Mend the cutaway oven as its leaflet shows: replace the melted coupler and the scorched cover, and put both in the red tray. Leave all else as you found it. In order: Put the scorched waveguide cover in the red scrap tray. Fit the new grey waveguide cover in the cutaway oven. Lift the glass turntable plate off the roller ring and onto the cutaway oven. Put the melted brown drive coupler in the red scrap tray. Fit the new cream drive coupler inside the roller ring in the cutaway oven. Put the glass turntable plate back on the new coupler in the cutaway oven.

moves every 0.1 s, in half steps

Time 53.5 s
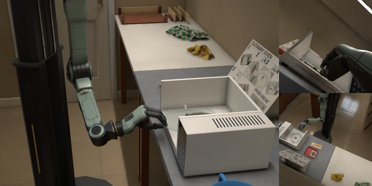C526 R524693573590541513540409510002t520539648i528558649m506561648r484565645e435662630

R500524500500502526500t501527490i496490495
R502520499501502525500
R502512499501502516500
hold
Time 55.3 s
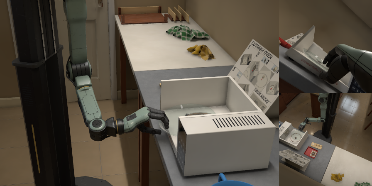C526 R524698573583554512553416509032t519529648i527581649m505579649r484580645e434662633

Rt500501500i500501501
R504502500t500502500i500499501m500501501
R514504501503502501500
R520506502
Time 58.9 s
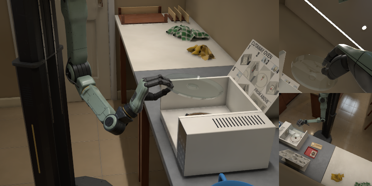C526 R530654577599492514491401505003t519546647i527569649m506567647r484570646e434662631

R498492482503500493500t505520492
R497484450505500492500
R499480426506500491500
R502480416507500493500
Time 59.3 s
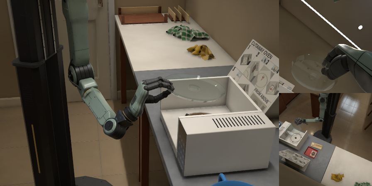C526 R530651565598489514488401501003t519546647i527569649m506567647r484570646e438662624

R503482418507500493500
R502486419
R502492419
R500498416
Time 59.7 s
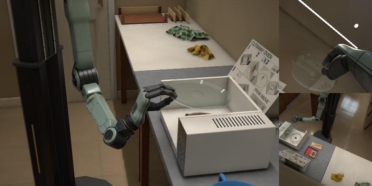C526 R530649546598487514487401499003t519546647i527569649m506567647r484570646e444661610

R499504414
R496504418
R497504422
R499502426
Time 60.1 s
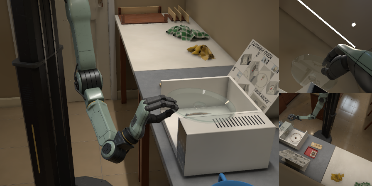C526 R530651528598487514487401499003t519546647i527569649m506567647r484570646e450655591

R499506437
R500516458
R501522478500500500500t506520493r500495498
R500520493499500503500
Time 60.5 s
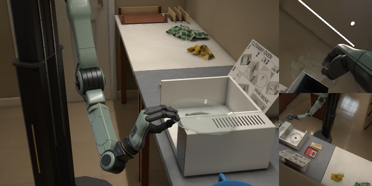C526 R530655519598488514488401499003t519546647i527569649m506567647r484570646e454648576

R499516503500500507500
R499512506499500510500
R499508503498500513500
R502508499498500513500
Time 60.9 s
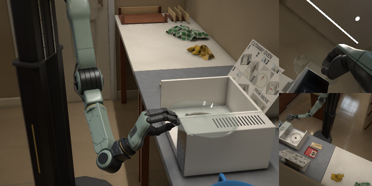C526 R530659520599497514497400500002t520546647i527567648m506567647r483569645e452649577

R502510499498500513500i500491497r501496498
R501510502499500514500
R502508503500500512500t504521492i499491497m500498499
hold
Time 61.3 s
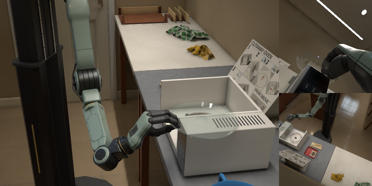C526 R530661520599508514507400501000t520547647i527566648m506567647r484568644e450651580

R500500500m500497499r500497499
Ri500490496
hold
R500500500t502512496i500495498m500499499r500498499
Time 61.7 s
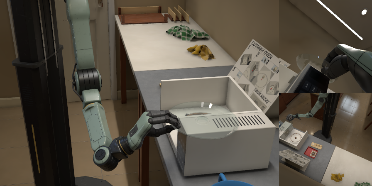C526 R530662520599507514507400501000t520547647i527565648m506566647r484568645e450650580

Rt500501500i499500500m500500499r500499500
Rt500499500i499501500m500501500r500501500
hold
Rt501501499i500502500m500502501r500502500
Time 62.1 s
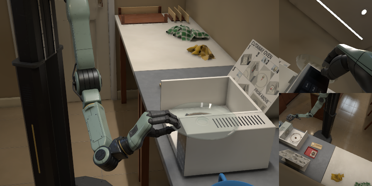C526 R530662520599507514507400501006t520542648i526566648m506567647r484569645e450650580

Rt501502499i500502500m500502500r500502500
Rt501500498i500505500m500505500r500505500
Rt500494499i501510501m500510501r500509500
Rt500491500i501511502m500511502r500510501
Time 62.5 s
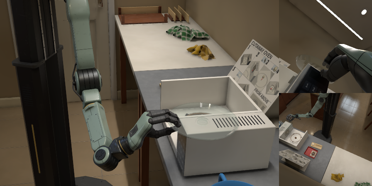C526 R531662520599507514507400501018t520537648i526574649m506575648r484576645e450650580

Rt499491500
Rt500495501i500504501
Rt500499501i500502500m499501501
hold
hold
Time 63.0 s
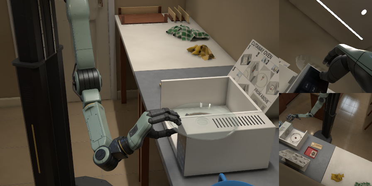C526 R530662520599507514507400501031t520531649i527580650m505580650r484581646e450650580

R488500500
R468500498
R450498498499500503500t500498500i500503500m500503500r500503500
R441494499498500504500t500494500i500506500m500506500r500507500
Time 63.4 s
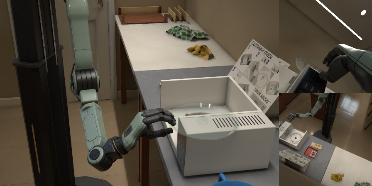C526 R524662519599508514508400501031t520531649i527581650m505581650r484582646e447652581

R445488506494498506500t500493500i500508500m500508500r500508500
R460480522490496514500
R469476533487496517500t500497500
R474476542488494519500
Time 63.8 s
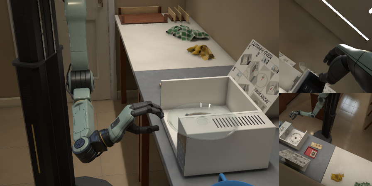C526 R514658523597519515518402508045t519524649i527589650m505589650r484589646e442655589

R483478553487494520500
R494478563488494522500
R506480571487492525500
R518484578488492526500
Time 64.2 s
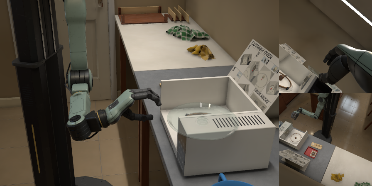C526 R512655535592535516532407517046t519524649i527589650m505589650r484589646e440659602

R530486583487492529500
R540488584487492529500
R548496581488492531500
R554502577488492531500
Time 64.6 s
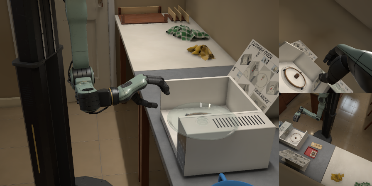C526 R520654555578560516554422530046t519524649i527589650m505589650r484589646e440661613

R560510571491494531500
R566518565491494531500
R571524555491494531500
R576528543492496533500
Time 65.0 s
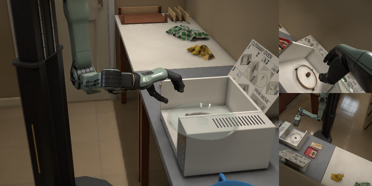C526 R533658569560579513571440538046t519524649i527589650m505589650r484589646e442662616

R580534535492498533500
R583538531492500533500
R582542527492500533500
R580548523494502532500
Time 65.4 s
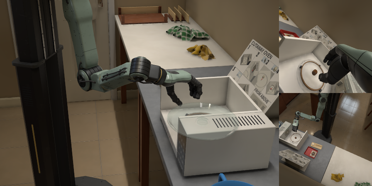C526 R548666575540591509582460541046t519524649i527589650m505589650r484589646e451660610

R577552518494502532500
R572552514492502533500
R565550509492504533500
R554548507493504530500
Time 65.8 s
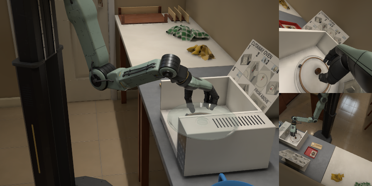C526 R564679578511599503591489540046t519524649i527589650m505589650r484589646e466656605

R534532505495502519500
R514512503
R504502502500500500500
hold
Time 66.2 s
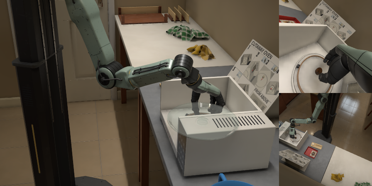C526 R568684579502600501592498539046t519524649i527589650m505589650r484589646e471654604

hold
hold
hold
R500502500
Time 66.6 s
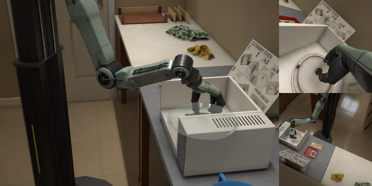C526 R568684579502600501592497539046t519524649i527589650m505589650r484589646e471654604

hold
hold
R503524501
R504546502499500503500
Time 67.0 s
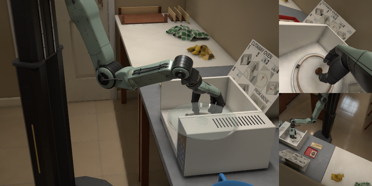C526 R569686579503600501592497539046t519524649i527589650m505589650r484589646e471654604

R501544502
R500530500
R498526501
R499522503
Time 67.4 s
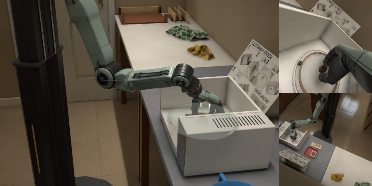C526 R569694579501600501592499539046t519524649i527589650m505589650r484589646e470655605

R501512502
R500504500
hold
Rt500503500i500499500m500498500r500498500
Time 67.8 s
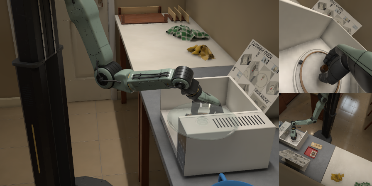C526 R569696580501600501592499539046t519524649i527589650m505589650r484589646e469655606

Rt500507500i500495500m500494500r500494500
Rt500510500i500492500m500491500r500491500
Rt500507500i500489500m500489500r500489500
Rt500505500i500495500m500494500r500494500
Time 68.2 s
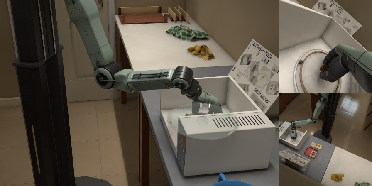C526 R569696580501600501592499539029t520532649i527581650m505580650r484581646e469655606

Rt500504500i500495500m500496500r500496500
Rt500503499i500499499m500499499r500496500
Rt501509497i500495498m500497498
Rt501514496i500493498m501495498
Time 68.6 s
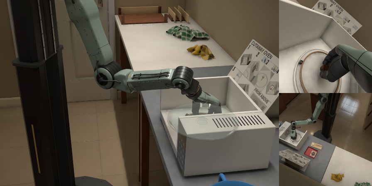C526 R569696580501600501592499539024t520535648i527578649m505578650r484574646e469655606

hold
Rt501514496i500492498
R501492502m500495498
R499484503m500494498r500498500
R501474502
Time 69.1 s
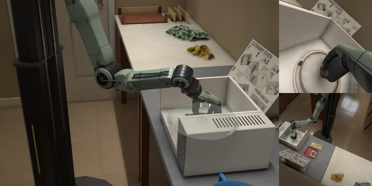C526 R569694580501600501592499539023t520536648i527577649m505578650r484573646e469655606

R500468500
R500452500t501510498i499494499m500495499
R502442499t500507498i499495499
R502460499t500508498
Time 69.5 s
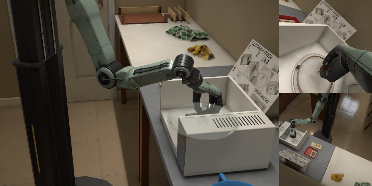C526 R569683580502600500592498539023t520535648i527577650m505577650r484572646e472654605

Rt500509498
hold
Ri500495499
Rt500509498m501496498
Rt500508498
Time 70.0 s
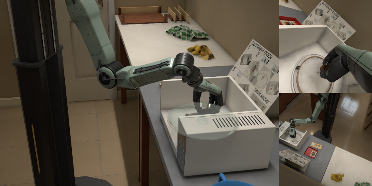C526 R569683580501600501592499539023t520535648i527577650m505577650r484572646e472654604

Ri500496499
R500498500
hold
hold
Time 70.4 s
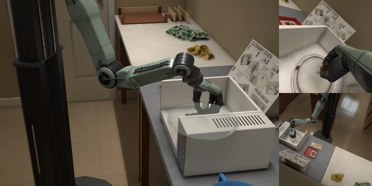C526 R569683580501600501592499539023t520535648i527577650m505577650r484572646e472654604

hold
R512464519505496497500
R522428540510492496500
R523412552509492495500
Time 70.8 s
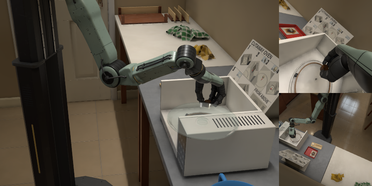C526 R571675584503600504591496542023t520535648i527577650m505577650r484572646e475652603

R520416558507494496500
R518418564504494495500
R519422568504494495500
R518432576503494498500
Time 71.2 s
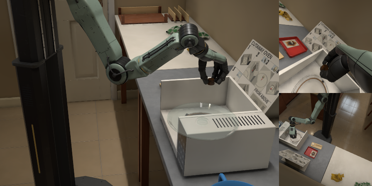C526 R576655600507599508588490546023t520535648i527577650m505577650r484572646e482650605

R518444583502492499500
R518458590500490500500
R516474598500490500500
R514500602500492500500
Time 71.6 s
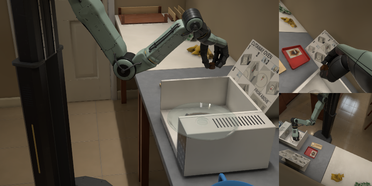C526 R579647618506600508585491551023t520535648i527577650m505577650r484572646e488647611

R514522599498492501500
R513542590498492501500
R513556581498492501500
R510568574498494504500
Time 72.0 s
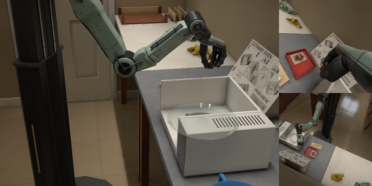C526 R582655639504600506582493557023t520535648i527577650m505577650r484572646e487649620

R507574569497494502500
R502580564497494502500
R499584559497496502500
R500582549497496499500
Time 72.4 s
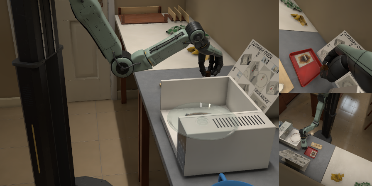C526 R583675655501600503580498560023t520535648i527577650m505577650r484572646e483651627

R502582541497496499500
R504572533497498499500
R502560527497500499500t501509498i500495499
R499536514
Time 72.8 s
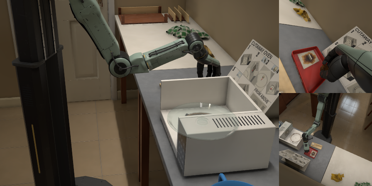C526 R584688661500600500579500562023t520535648i527577650m505577650r484572646e480653630

R499512503
hold
hold
R500522500
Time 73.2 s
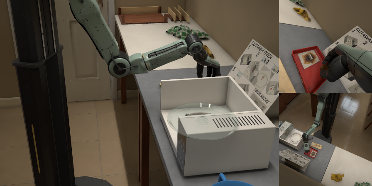C526 R584690662501600501579499561023t520535648i528577650m505577650r484572646e479653630

R501546502500498500500
R501556502
R503552501
R501540502
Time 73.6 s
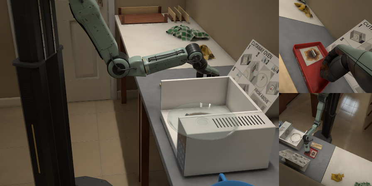C526 R584702662500600500578499562023t520535648i528577650m505577650r484572646e478653630

R501526502
R500518500
R500516500t500508498m500496499
hold
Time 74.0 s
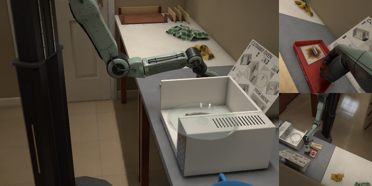C526 R584706662501600500578499562023t520535648i528577650m505577650r484572646e478654630

hold
hold
Rt500506499i500497499m500497499
Rt500502500i500499500m500499500
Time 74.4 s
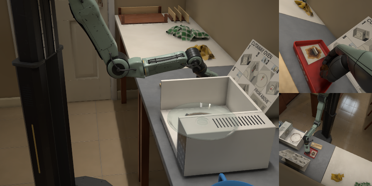C526 R584706662501600500578499562023t520535648i528577650m505577650r484572646e478654630

Rt500499500i500501500m500501500
Rr500501500
Rt500499500i500501500m500501500r500502500
Ri500501500m500501500
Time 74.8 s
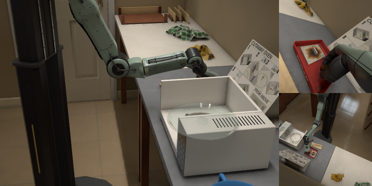C526 R584706662501600500578499562026t520533649i528578650m505579650r484573646e478654630

Rt500497500i500503500m500503500r500504500
Rt500494500i500506500m500506500r500508500
Rt500495500r500510500
Rr500508500
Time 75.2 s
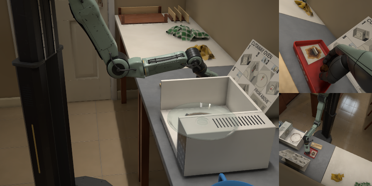C526 R584706662501600500578499562037t520528649i528584650m505584650r484582646e478654630

hold
hold
R502496499
R501474497
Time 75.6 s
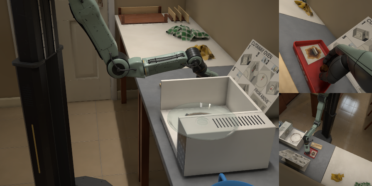C526 R584705662501600500578499562038t520528649i528585650m505585650r484585646e478654630

R499448498r500501500
R491434501498504501500t500496500i500504500m500504500r500504500
R475434506498506501500
R441454503500512500500
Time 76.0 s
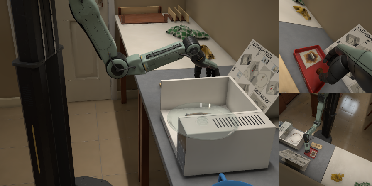C526 R582693662501600500580499560044t520525649i528587650m505588650r484588646e477654630

R409476497500518500500
R394492492500520500500
R393500491501518502500
R399510485499520503500
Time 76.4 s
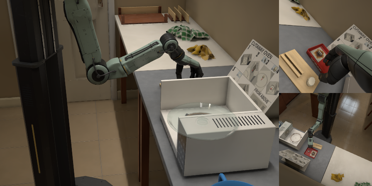C526 R561689661502600500588498548046t520524649i528588650m505589650r484589646e455661628

R414518483499520503500
R449514489499512503500
hold
hold
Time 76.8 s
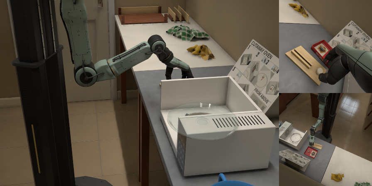C526 R549691659501600500592499539046t520524649i528588650m505589650r484589646e442662626

hold
R500500500
hold
R497498499
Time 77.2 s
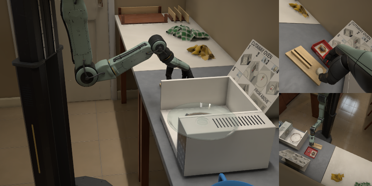C526 R549692659501600500592499540046t520524649i528588650m505589650r484589646e443662626

R497500499
hold
hold
hold
R502522499
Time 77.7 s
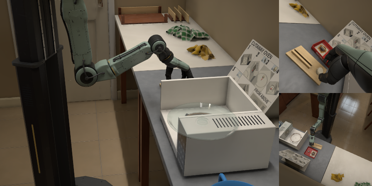C526 R548692659501600500592500540046t520524649i528588650m505589650r484589646e442662626

R502542496
R502540496
R501528497
R499524498
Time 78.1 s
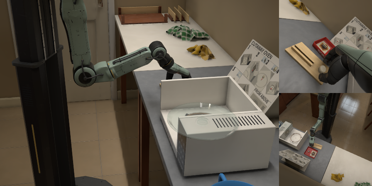C526 R549699658500600500592500540046t520524649i528589650m505589650r484589646e441662626

R499520498502502499500
R500512500
R500504500500500500500
hold
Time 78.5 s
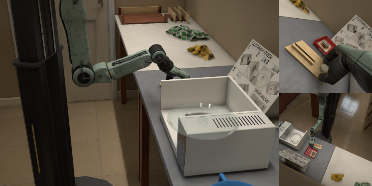C526 R549702658501600500592499539046t520524649i528589650m505589650r484589646e440662626

Rt500503500i499498500m500497500r500498500
Rt500507500i499494500m500494500r500494500
Rt500510500i500491500m500491500r500491500
Rt500510500r500494500
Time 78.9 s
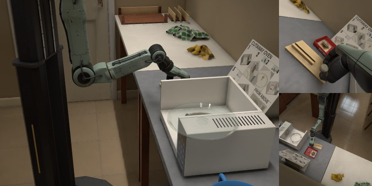C526 R549702658501600500592499539031t520531649i527582650m505582650r484582646e440662626

Rt500504500i500494500m500494500r500494500
Rt500504500i500495500m500495500r500495500
Rt500505498i500495499m500498499r500494500
Rt501513496i500493497m500497498
